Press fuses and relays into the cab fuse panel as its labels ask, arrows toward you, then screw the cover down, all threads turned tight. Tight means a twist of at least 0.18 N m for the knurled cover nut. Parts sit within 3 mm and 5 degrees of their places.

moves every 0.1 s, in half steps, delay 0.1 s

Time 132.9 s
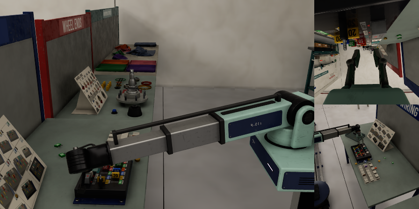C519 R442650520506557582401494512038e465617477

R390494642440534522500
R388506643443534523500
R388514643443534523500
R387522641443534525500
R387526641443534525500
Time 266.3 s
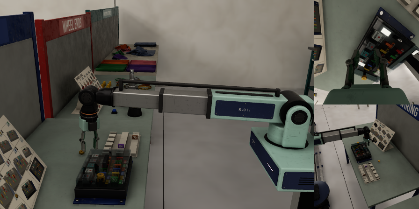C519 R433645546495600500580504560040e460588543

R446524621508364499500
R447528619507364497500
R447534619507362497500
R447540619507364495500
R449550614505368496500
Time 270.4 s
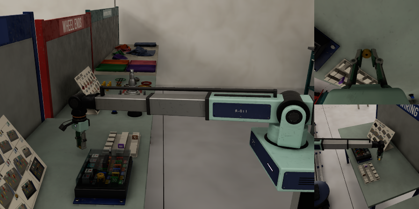C519 R413667591500600500425500566024e437608584

R511464491502484504500
R527428480503464507500
R554400458504426509500
R580398441505394507500
R598412428506368504500
R608430421507356501500
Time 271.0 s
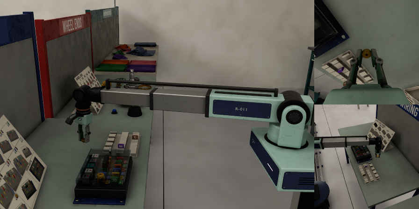C519 R419654586496600501408496539024e446596579

R611448418508350499500
R609466419507348495500
R606482422506354493500
R598496428503364492500
R582516441501388491500
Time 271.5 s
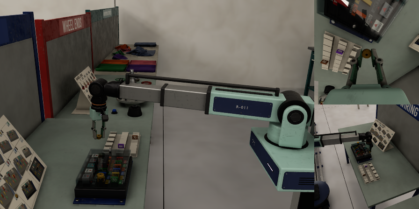C519 R441644571495600501417497444024e468587564

R562530455499414492500
R537530474500448494500
R518518486498472496500
hold
hold
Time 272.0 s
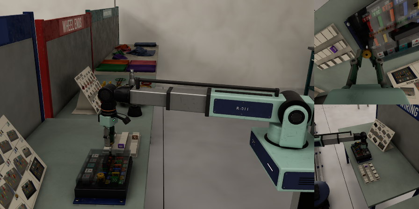C519 R453647562500600500460500408024e477591557

hold
hold
R500506500
R500510500
R500518500
R500520500
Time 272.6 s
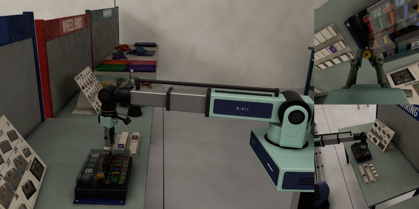C519 R453648562500600500462500408024e477591557

R500520500
R500516500
R500514500
R500510500
R500508500
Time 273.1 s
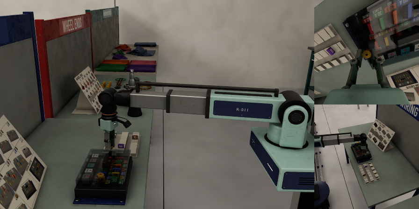C519 R453652562500600500461500408024e477594557

hold
hold
R500502500500548500500
R500502500500594500500
R500502500500632500500
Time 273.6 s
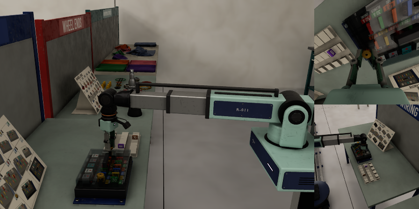C519 R453653562500600500452500412024e477595557

R500502500500648500500
R500502500500654500500
R500502500500656500500
R500504500500656500500
R500504500500654500500
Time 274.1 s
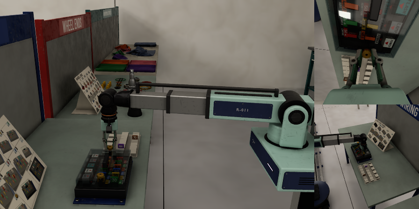C519 R453653562500600500400500493024e477595557

R500502500500654500500
R500502500500656500500
R500502500500656500500
R500502500500656500500
R500504500500656500500
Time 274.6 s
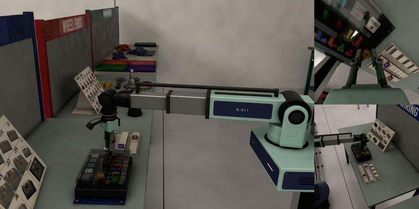C519 R453653562500600500445500583024e477595557

R500504500500656500500
R500502500500654500500
R500502500500654500500
R500502500500654500500
R500502500500656500500
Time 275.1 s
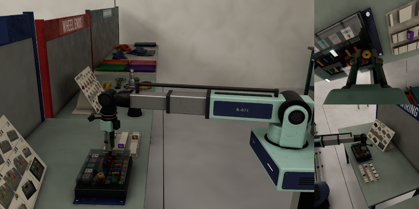C519 R453653562500600500545500589024e477595557

R500504500500656500500
R500504500500656500500
R500502500500656500500
R500502500500656500500
R500502500500656500500
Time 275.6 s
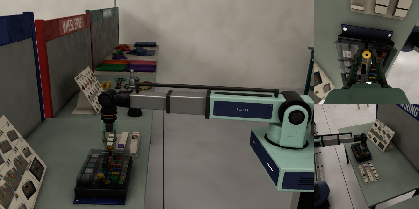C519 R453653562500600500600500505024e477595557

R500502500500654500500
R500504500500654500500
R500504500500654500500
R500502500500656500500
R500504500500648500514
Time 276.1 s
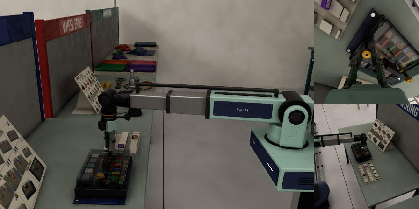C519 R453653562500600500554500416024e477595557

R500504500500610500511
hold
hold
R500500500
hold
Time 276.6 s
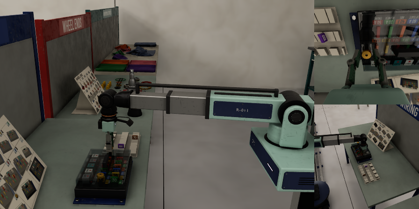C519 R453653562500600500498500400035e477596557

R500500500500492500500
R500500500500450500500
R500500500500410500500
R500500500500414500500
R500500500500444500500
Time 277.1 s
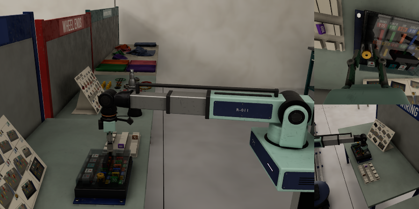C519 R453653562500600500525500403035e477596557

hold
hold
hold
hold
R500498500500450500500
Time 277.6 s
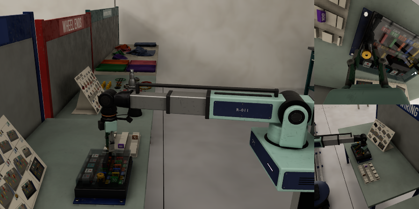C519 R453653562500600500541500409035e477596557

R500496500500400500500
R500496500500360500500
R500498500500344500500
R500500500500338500500
R500500500500336500500
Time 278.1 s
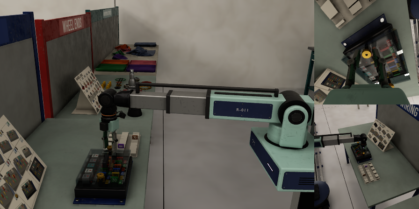C519 R453653562500600500591500459035e477595557

R500500500500334500500
R500500500500334500500
R500500500500334500500
R500500500500336500500
R500500500500336500500
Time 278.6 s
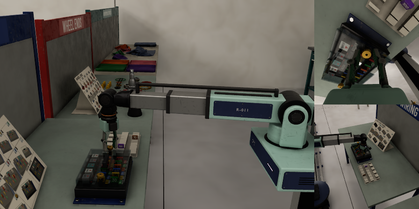C519 R453653562500600500576500565035e477595557

R500500500500336500500
R500500500500334500500
R500500500500334500500
R500500500500334500500
R500500500500334500500
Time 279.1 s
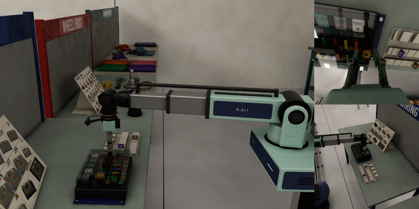C519 R453653562500600500475500597035e477595557

R500500500500334500500
R500500500500336500500
R500500500500336500500
R500500500500336500500
R500500500500334500500
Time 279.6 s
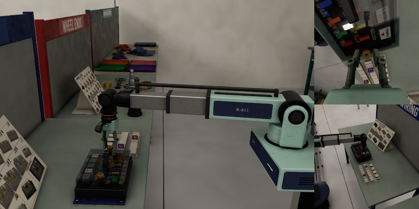C519 R453653562500600500402500519035e477595557

R500500500500334500500
R500500500500334500500
R500500500500342500477
R500500500500384500500
hold
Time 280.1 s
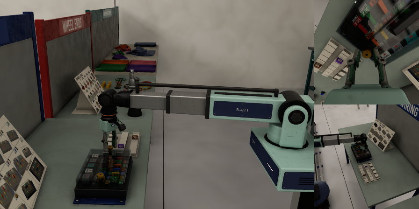C519 R453653562500600500439500421032e477595557

R500500500500472500500
R500500500500498500500
R500500500500548500500
R500500500500598500500
R500500500500636500500
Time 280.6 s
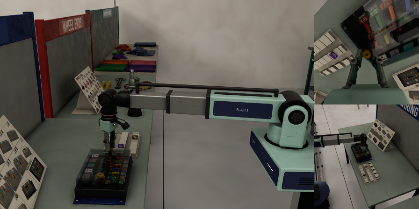C519 R453653562500600500444500417024e477595557

R500500500500654500500
R500500500500662500500
R500500500500664500500
R500500500500666500500
R500500500500666500500
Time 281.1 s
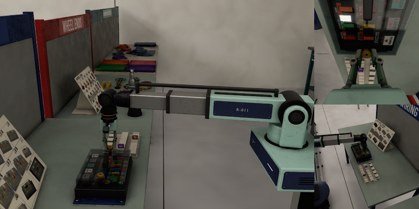C519 R453653562500600500400500507024e477595557

R500500500500666500500
R500500500500666500500
R500500500500666500500
R500500500500666500500
R500500500500666500500
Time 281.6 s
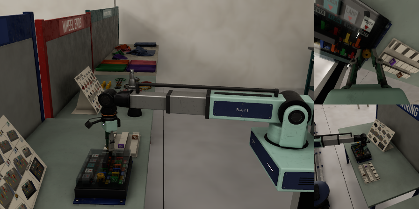C519 R453653562500600500463500593024e477595557

R500500500500666500500
R500500500500666500500
R500500500500664500500
R500500500500664500500
R500500500500666500500
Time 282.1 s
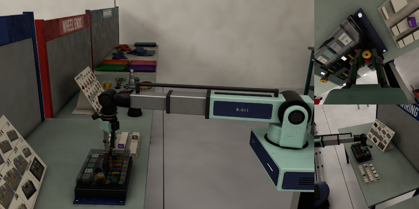C519 R453653562500600500568500573024e477595557

R500500500500666500500
R500500500500666500500
R500500500500666500500
R500500500500658500500
R500500500500616500500
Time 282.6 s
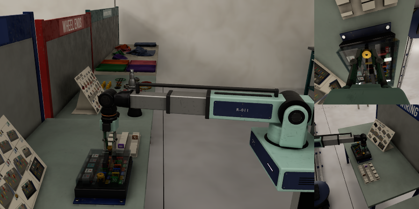C519 R453653562500600500596500470024e477595557

hold
R500500500500528500500
hold
hold
hold
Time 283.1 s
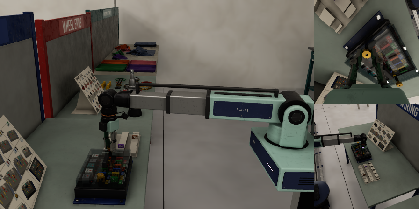C519 R453653562500600500577500436024e477595557

R500500500500500500514
R500500500500500500510
hold
hold
R500500500500492500500
R500500500500450500500
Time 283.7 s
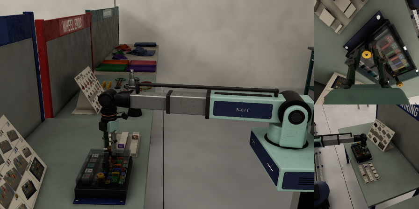C519 R453653562500600500577500436034e477595557

R500500500500402500500
R500500500500364500500
R500500500500346500500
R500500500500338500500
R500500500500336500500
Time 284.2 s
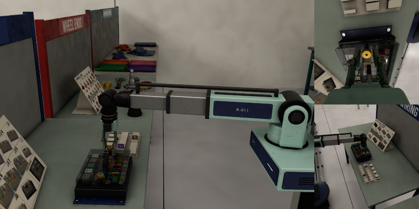C519 R453653562500600500600500503034e477595557

R500500500500334500500
R500500500500334500500
R500500500502334499500
R500500500502334499500
R500500500502336499500
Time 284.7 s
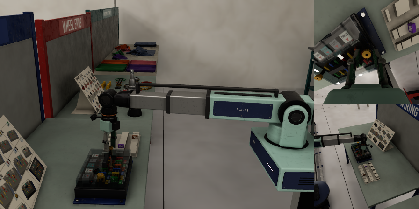C519 R453653562500600500541500591034e477595557

R500500500500336500500
R500500500500336500500
R500500500500334500500
R500500500500334500500
R500500500500334500500
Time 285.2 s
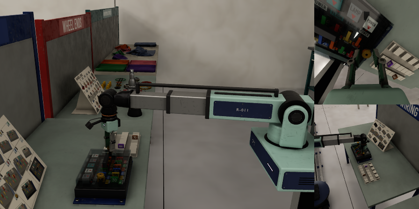C519 R453653562500600500435500576034e477595557

R500500500500334500500
R500500500502334499500
R500500500502334499500
R500500500500334500500
R500500500500336500500
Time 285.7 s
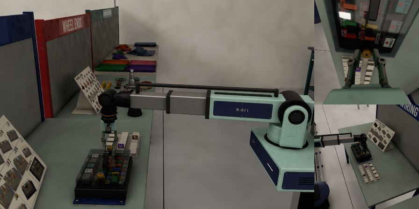C519 R453653562500600500403500474034e477595557

R500500500500344500478
R500500500500384500500
hold
hold
R500500500500498500500
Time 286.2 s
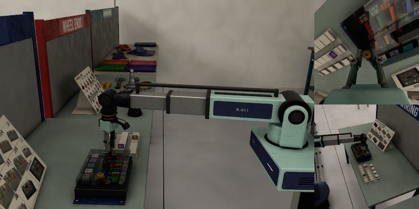C519 R453653562500600500453500412024e477595557

R500500500500546500500
R500500500500598500500
R500500500500638500500
R500500500500656500500
R500500500500662500500
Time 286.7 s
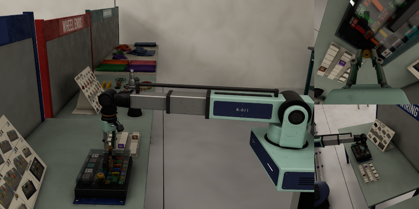C519 R453653562500600500417500444024e477595557

R500500500500664500500
R500500500500664500500
R500500500500666500500
R500500500500666500500
R500500500500666500500
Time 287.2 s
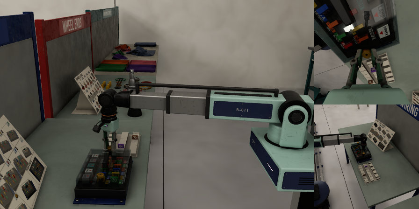C519 R453653562500600500413500550024e477595557

R500500500500666500500
R500500500500666500500
R500500500500666500500
R500500500500664500500
R500500500500664500500
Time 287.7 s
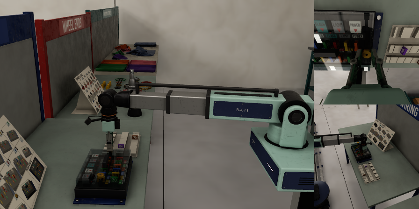C519 R453653562500600500508500600024e477595557

R500500500500666500500
R500500500500666500500
R500500500500666500500
R500500500500666500500
R500500500500666500500
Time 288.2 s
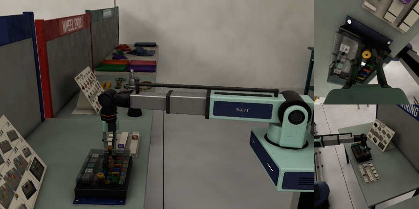C519 R453653562500600500593500537024e477595557

R500500500500666500500
R500500500500656500500
R500500500500616500500
hold
hold
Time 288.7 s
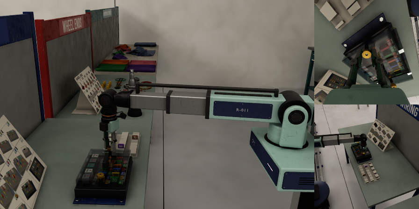C519 R453653562500600500581500442024e477595557

R500500500500510500500
hold
hold
hold
R500500500500500500515
R500500500500500500511
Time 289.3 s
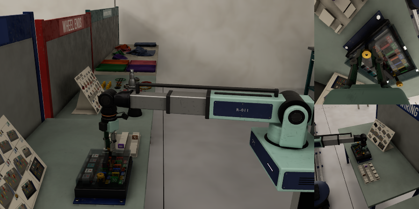C519 R453653562500600500576500436024e477595557

hold
hold
R500500500500492500500
R500500500500450500500
R500500500500402500500
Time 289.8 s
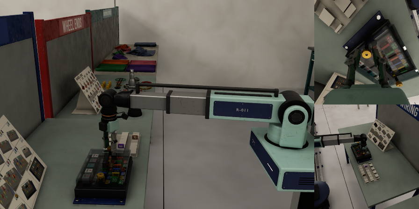C519 R453653562500600500578500437035e477595557

R500500500500364500500
R500500500500346500500
R500500500500338500500
R500500500500336500500
R500500500500334500500
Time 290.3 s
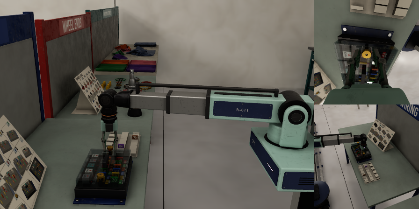C519 R453653562500600500597500525035e477595557

R500500500500334500500
R500500500500334500500
R500500500500334500500
R500500500500334500500
R500500500500334500500
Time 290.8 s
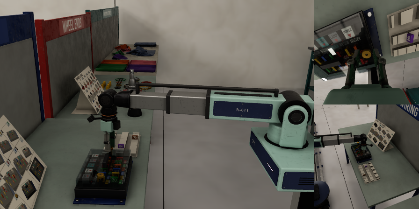C519 R453653562500600500519500598035e477595557

R500500500500336500500
R500500500500336500500
R500500500500334500500
R500500500500334500500
R500500500500334500500
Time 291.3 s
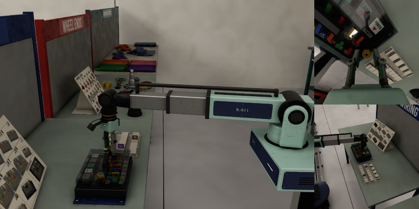C519 R453653562500600500420500560035e477595557

R500500500501334502500
R500500500501334502500
R500500500500336500500
R500500500500336500500
R500500500500344500477
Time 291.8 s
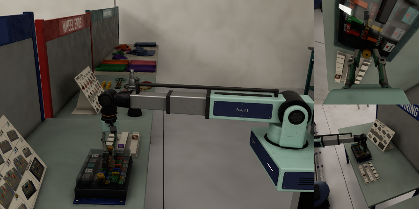C519 R453653562500600500411500454035e477595557

R500500500500384500500
R500500500500432500500
hold
hold
hold
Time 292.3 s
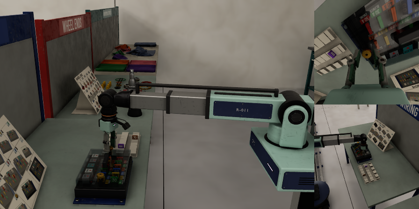C519 R453653562500600500455500411034e477595557

hold
hold
R500500500500508500500
R500500500500550500500
R500500500500598500500
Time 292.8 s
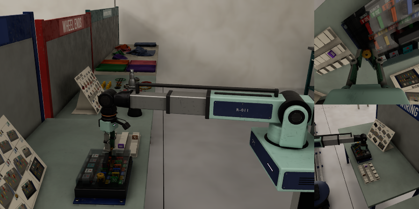C519 R453653562500600500453500412024e477595557

R500500500500636500500
R500500500500654500500
R500500500500662500500
R500500500500664500500
R500500500500666500500
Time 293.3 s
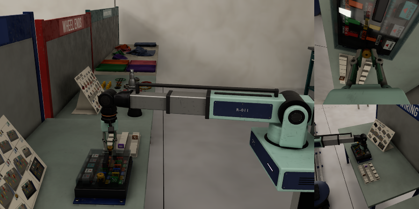C519 R453653562500600500401500484024e477596557

R500500500500666500500
R500500500500666500500
R500500500500666500500
R500500500500666500500
R500500500500666500500
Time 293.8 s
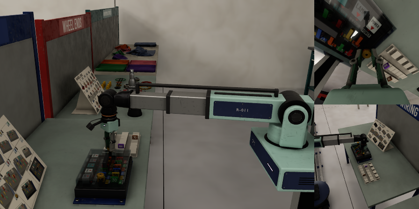C519 R453653562500600500443500582024e477596557

R500500500500666500500
R500500500500666500500
R500500500500666500500
R500500500500666500500
R500500500500664500500
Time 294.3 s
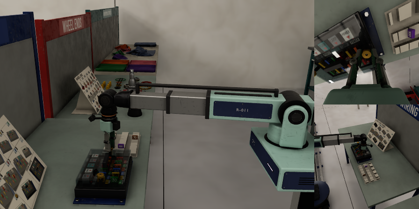C519 R453653562500600500550500587024e477596557

R500500500500664500500
R500500500500666500500
R500500500500666500500
R500500500500666500500
R500500500500658500500
